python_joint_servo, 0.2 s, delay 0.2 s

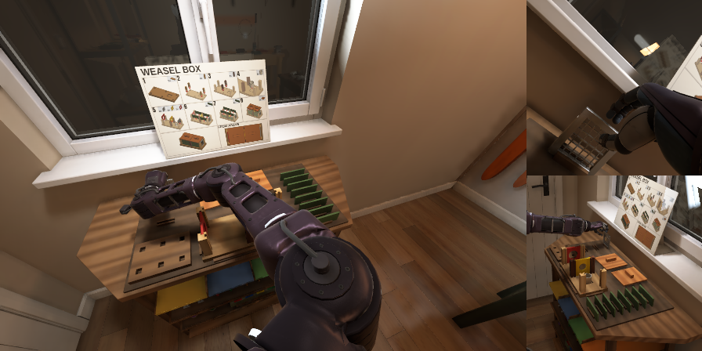R joints 72 33 -96 65 2 -71 106, 699 -303 107, 47 -40 -79, 60 -51 62, 22, tips 13 22 105, 19 57 105, 6 57 106, -8 33 55, -18 33 50. Torso joints 657. Base. Head -59 41. Camera 95 -75 587, 39 -65 -65, -86 -52 0
arm.servo_j([1.262, 0.574, -1.669, 1.137, 0.031, -1.234, 1.852])
arm.gripper.move(0.022)
arm.move_thumb(0.013, 0.022, 0.105)
arm.move_index(0.019, 0.057, 0.105)
arm.move_middle(0.006, 0.057, 0.106)
arm.move_ring(-0.008, 0.033, 0.055)
arm.move_little(-0.018, 0.033, 0.050)
torso.move(0.657)
base.move(0.000, 0.000, 0.000)
head.move(-1.027, 0.712)

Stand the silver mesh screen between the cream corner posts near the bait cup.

arm.servo_j([1.220, 0.520, -1.686, 0.998, -0.073, -1.190, 1.937])
arm.move_ring(-0.008, 0.034, 0.055)
arm.move_little(-0.018, 0.033, 0.049)
